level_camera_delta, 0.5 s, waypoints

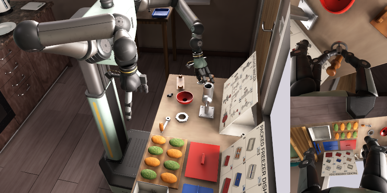R -115 679 720, 0 100 0, 28 0 96, 126, tips 0 -75 145, 23 74 147, 0 74 147, -23 74 147. L 230 1070 1285, 10 93 -34, -45 35 82, 10, tips 0 16 144, 23 -82 143, 0 -12 146, -23 -85 142. Base. Camera 1154, -8 67 74, 99 11 0

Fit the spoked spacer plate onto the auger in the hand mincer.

R500500500500500500500 L523464460443463555490t500483492i500505502m500526486r500496498 B500500500
